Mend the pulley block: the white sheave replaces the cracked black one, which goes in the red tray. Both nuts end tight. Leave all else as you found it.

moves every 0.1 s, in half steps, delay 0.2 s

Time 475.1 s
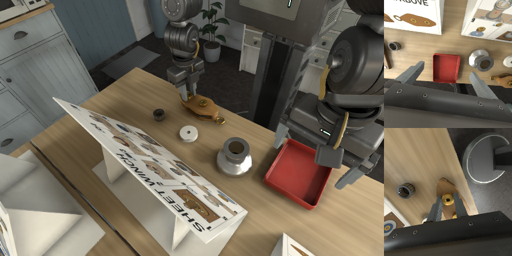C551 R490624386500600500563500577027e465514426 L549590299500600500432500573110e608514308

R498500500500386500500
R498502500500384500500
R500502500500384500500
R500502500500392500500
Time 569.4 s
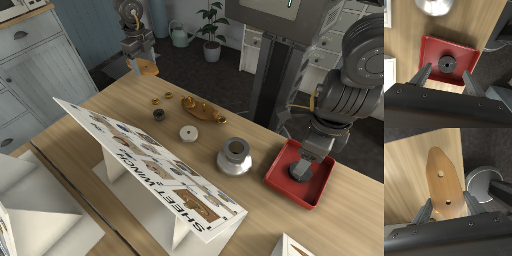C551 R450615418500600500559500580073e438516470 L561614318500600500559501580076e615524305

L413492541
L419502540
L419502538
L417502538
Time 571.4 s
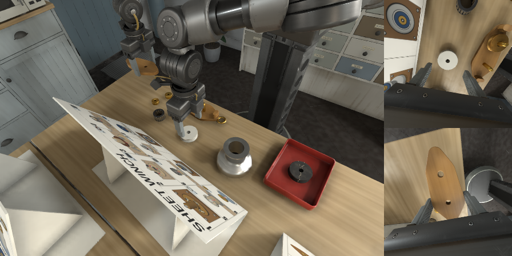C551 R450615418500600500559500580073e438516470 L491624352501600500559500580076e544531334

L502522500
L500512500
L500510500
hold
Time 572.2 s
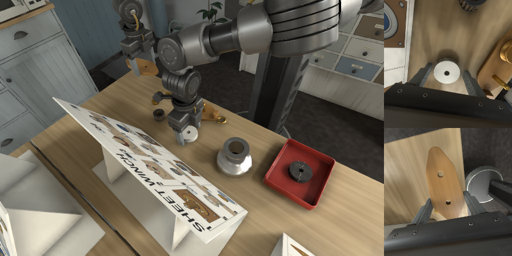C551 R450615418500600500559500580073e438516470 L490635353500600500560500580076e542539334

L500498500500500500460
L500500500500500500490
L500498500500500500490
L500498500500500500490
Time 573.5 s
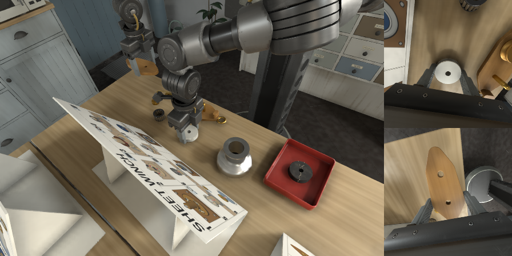C551 R450615418500600500559500580073e438516470 L490635353500600500559500580057e542538335

L506434509
L514428522
L523438541
L532458556e509464503
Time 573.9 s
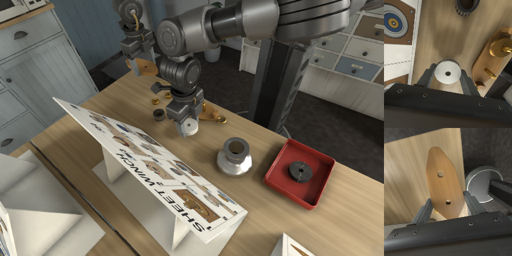C551 R450615418500600500559500580073e438516470 L491623354500600500559500580057e544531334

L534480561
L530492556
L529500552
L526504548
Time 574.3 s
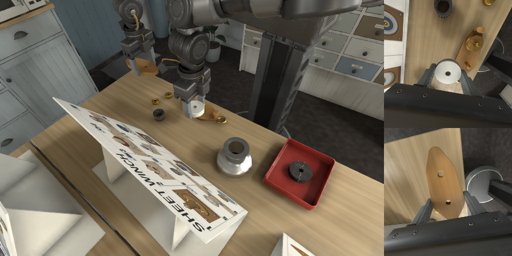C551 R450615418500600500559500580073e438516470 L497618366500600500559500580057e545526335

L523510543
L520514535
L511516520
L503514508
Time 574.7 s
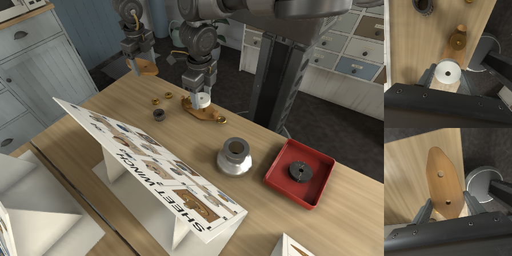C551 R450615418500600500559500580073e438516470 L502619374500600500559500580057e543527336

L500512500
L500512500
L500512500
L502512500
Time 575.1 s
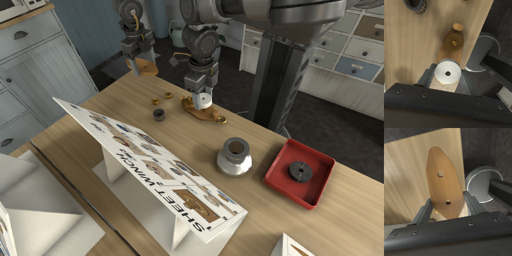C551 R450615418500600500559500580073e438516470 L503622376500600500559500580057e542529336

L500508500
hold
hold
hold
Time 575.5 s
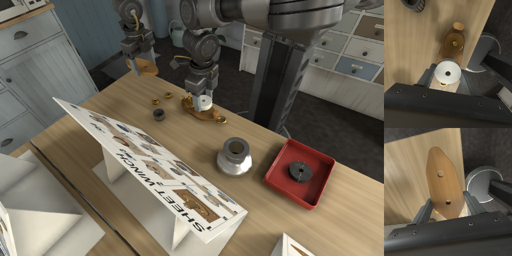C551 R450615418500600500559500580073e438516470 L503624376500600500559500580057e542531336

L502500502
L504502501
L504506501
L502508500
L500510500
L500510500
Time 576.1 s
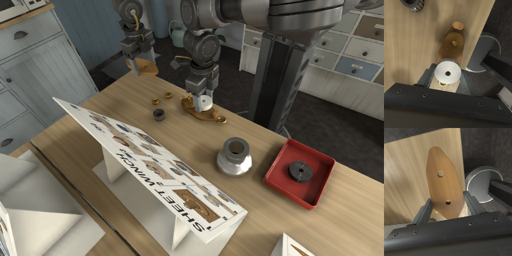C551 R450615418500600500559500580073e438516470 L503625376500600500559500580057e542532336

L500508500
L500508500
hold
hold
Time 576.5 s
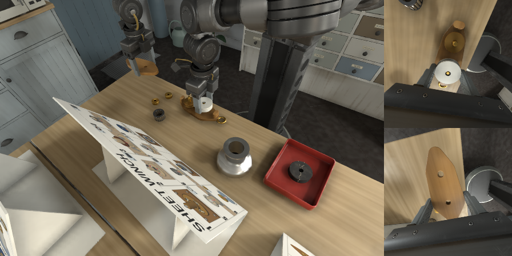C551 R450615418500600500559500580073e438516470 L503627376500600500559500580057e542533336

hold
L502506500
L502514500
L500518500
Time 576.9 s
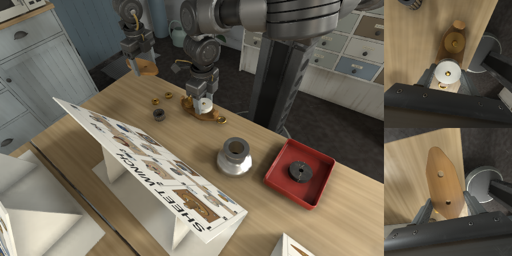C551 R450615418500600500559500580073e438516470 L503628376500600500559500580057e541534336

L500518502e496506503
L502514502
L502508500
L502504500
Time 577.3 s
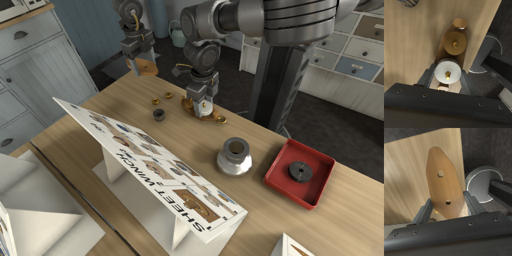C551 R450615418500600500559500580073e438516470 L503632376500600500559500580057e541536337

L500506498
hold
hold
hold
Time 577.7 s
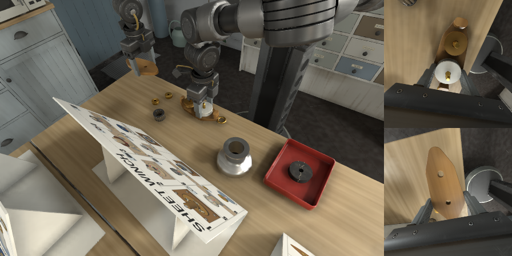C551 R450615418500600500559500580073e438516470 L503632376500600500560500580057e541536336

L500500500
L500498500500500500519
hold
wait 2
L500496500
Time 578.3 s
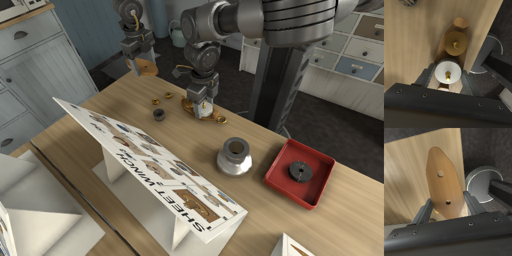C551 R450615418500600500559500580073e438516470 L503632376500600500560500580076e541536336

L500478500
L500458500
L500446502
L500448502
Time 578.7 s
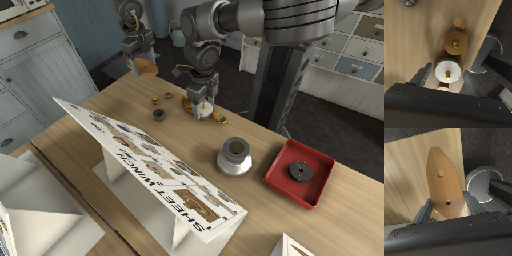C551 R450615418500600500559500580073e438516470 L503629376500600500559500580076e541533336

L500468502
hold
hold
L500500500
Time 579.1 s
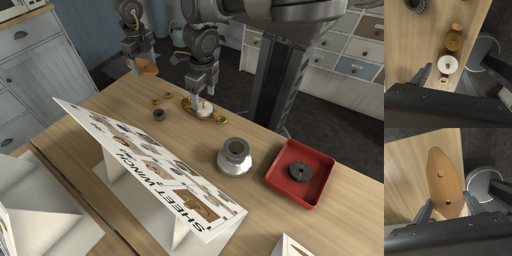C551 R450615418500600500559500580073e438516470 L503621376500600500559500580076e543529336

hold
R504500497 L508484497
R511500492 L518460489e521450494
R514500489 L536442474e542426485
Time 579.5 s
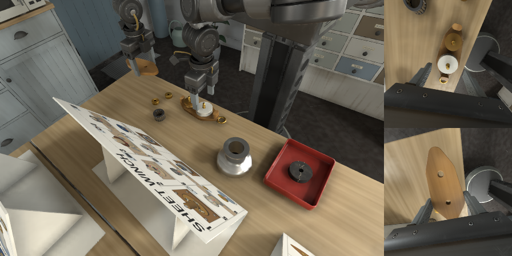C551 R450615418500600500559500580073e438516470 L503621376500600500560500580076e543528336

R516498489 L558438458e563434465
R529500479 L570450448500494500500e575456449
R552502459 L572466444500482500500
R568502446500498500500 L567480442502474500500
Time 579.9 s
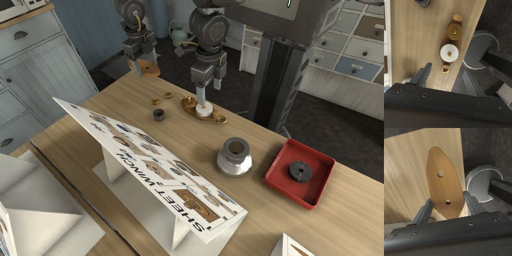C551 R452615416500600500559500580073e438516468 L510611371500600500560500580076e551517333

R573498441 L565484441502472500500
R574498443e535492429 L567484440500472498500
R572498447 L570484446500472498500
R572498447500498500500 L568484448500470500500e584488468
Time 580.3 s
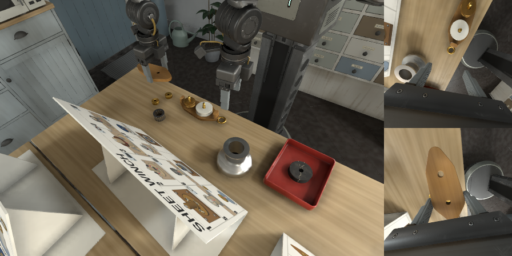C551 R465616406500600500559500581073e443516455 L524605360499600501546500589076e567513321

R574500445 L566482445500470500500e587484473
R574502443 L564480443500472498500e585474484
R571502442 L564480443500472498500e585476488
R571504442498498500500 L562482445500472500500e589488485
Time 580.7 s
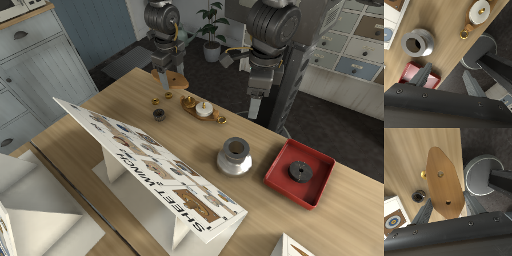C551 R482616394500600501558499581073e454516437 L540601347500600500524500597076e589510313

R571502442 L564484447500472500500e589500485
R564506447 L566484445500472498500
R554514457 L564482445500472498500
R536520472 L550486457500478500500e567498503
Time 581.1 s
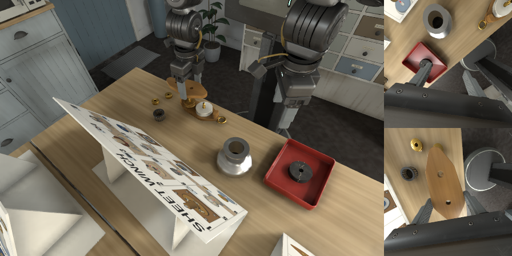C551 R495616383500600500557500582073e463517426 L551598336500600500506500600076e604508311

R514520489 L523492480500488500500
R500516500 L504498497
R496516503
R498512500
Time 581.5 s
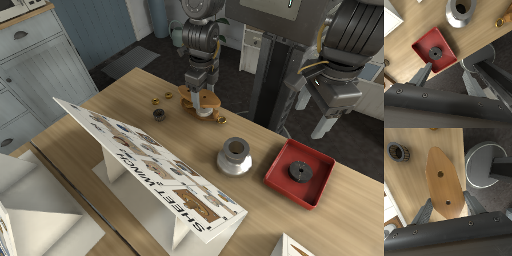C551 R503620376500600500557500582073e469521419 L562595328499600501491499600076e618509311

hold
hold
R500500500
hold
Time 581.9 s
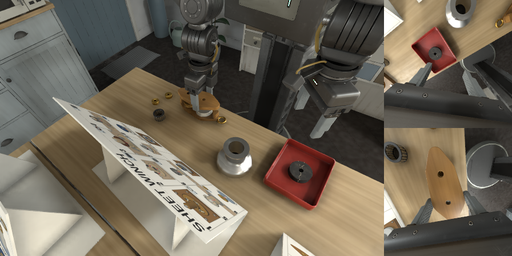C551 R503622376500600500557500582073e469523419 L561596328500600501491499600076e617509311

hold
hold
L500498500
R502498500
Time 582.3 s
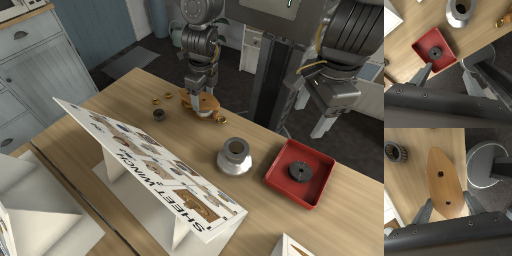C551 R502622376500600500557500582073e469523419 L561595328500600501491499600076e617509311

L498498500
hold
hold
hold
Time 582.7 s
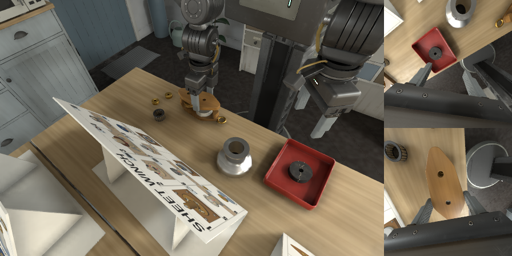C551 R503622376500600500557500582073e469523419 L561595328500600501491499600076e617508311

R498502500
R498504502500502500500
R496506503 L500500500
R498506502
R498506502
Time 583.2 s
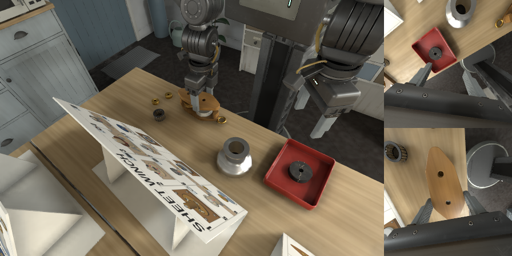C551 R502623376500600500558500582073e469523419 L561595328500600501491499600076e617508311

R500506502
R500508500
R502508500
hold
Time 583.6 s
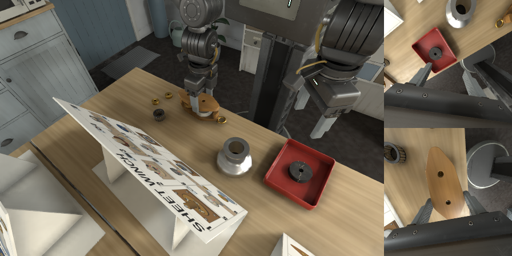C551 R502624376500600500558500581073e469524418 L561595328500600501491499600076e617509311

hold
hold
R500502500
R500506500
R500508502
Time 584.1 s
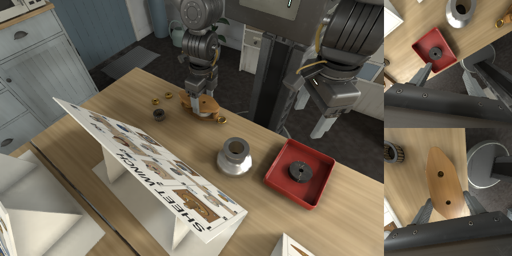C551 R502625376500600500558500581073e469525418 L561595328500600501491499600076e617509311

R500508502
R498506500
R498506500
R500506500
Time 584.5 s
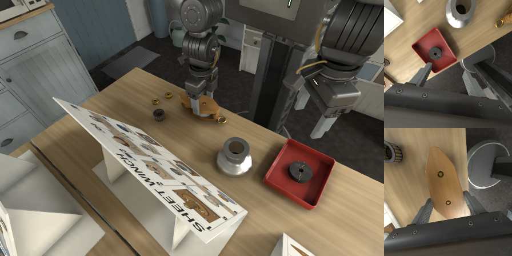C551 R502627376500600500558500581073e469526418 L561595328500600501491499600076e617509311

R500508500
hold
hold
hold
